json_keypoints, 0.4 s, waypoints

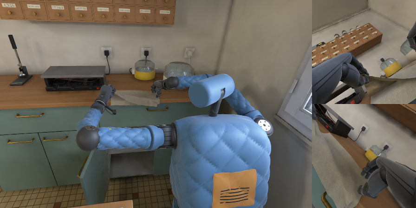R 602 213 904, 32 11 -94, 89 29 34, 30, tips 17 24 123, 26 70 125, 6 70 124, -15 70 121. L 575 488 945, 87 -28 -39, -37 12 -92, 0, tips 16 -37 124, 24 -50 125, 6 -48 125, -13 -48 121. Camera -451 408 1462, 84 -16 -51, -16 -99 5
{"right": {"points": [562.8, 200.5, 1017.3, 579.4, 206.1, 896.0, 623.9, 220.6, 913.0], "thumb": [16.7, 23.7, 123.1], "index": [25.6, 70.1, 124.6], "middle": [5.6, 69.7, 124.5], "ring": [-14.6, 69.8, 121.5]}, "left": {"points": [470.3, 522.1, 992.7, 571.5, 489.4, 936.2, 579.0, 486.9, 954.6], "thumb": [15.6, -37.1, 124.1], "index": [23.7, -50.1, 124.8], "middle": [5.6, -47.5, 124.7], "ring": [-12.6, -47.7, 121.3]}}

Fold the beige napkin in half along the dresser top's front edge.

{"right": {"points": [562.8, 200.8, 1013.9, 577.8, 205.8, 891.9, 625.9, 221.4, 910.4], "thumb": [16.0, 19.5, 123.9], "index": [25.6, 70.2, 124.6], "middle": [5.6, 69.8, 124.5], "ring": [-14.8, 69.8, 121.4]}, "left": {"points": [443.5, 525.7, 949.0, 550.8, 496.8, 902.5, 556.8, 495.3, 921.8], "thumb": [18.3, -53.2, 118.7], "index": [22.7, -40.7, 121.3], "middle": [5.6, -43.6, 122.8], "ring": [-12.2, -48.5, 121.3]}}
